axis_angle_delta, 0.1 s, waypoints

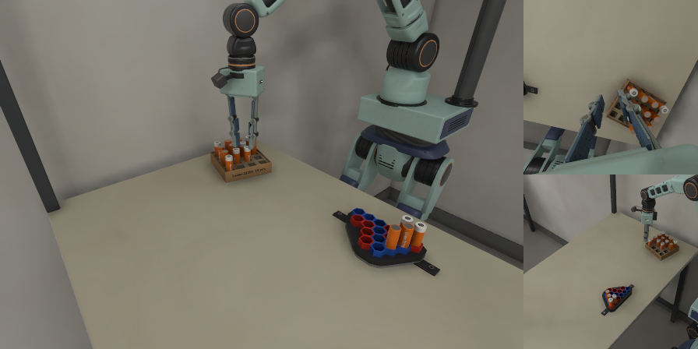R 553 -135 145, 0 0 -100, 52 -85 0, 32. Base. Camera 978 472 462, -54 -68 -50, -78 62 0

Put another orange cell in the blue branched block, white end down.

position: 0.8 -5.5 -2.0; rotation: -0.87 0.42 0.25 0.5
base: -0.1 0.0 0.0
